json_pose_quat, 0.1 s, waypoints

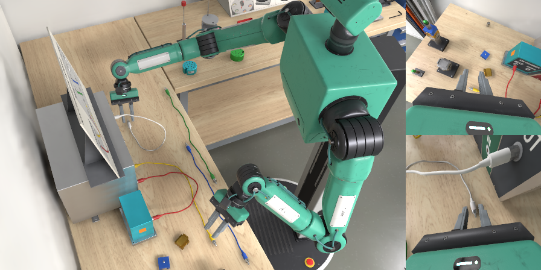R 687 -290 32, -3 52 -85, 100 8 1, 25. L 452 310 176, 55 31 -78, 49 -87 0, 25. Base. Camera 611 823 1327, -13 -60 -79, -99 17 4
{"right": {"position": [0.687, -0.290, 0.032], "rotation": [0.197, -0.651, -0.708, -0.188], "gripper": 0.025}, "left": {"position": [0.452, 0.310, 0.176], "rotation": [0.085, -0.913, -0.236, -0.323], "gripper": 0.025}, "base": [0.000, 0.000, 0.000]}

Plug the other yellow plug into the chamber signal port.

{"right": {"position": [0.686, -0.286, 0.014], "rotation": [0.195, -0.655, -0.705, -0.191]}}
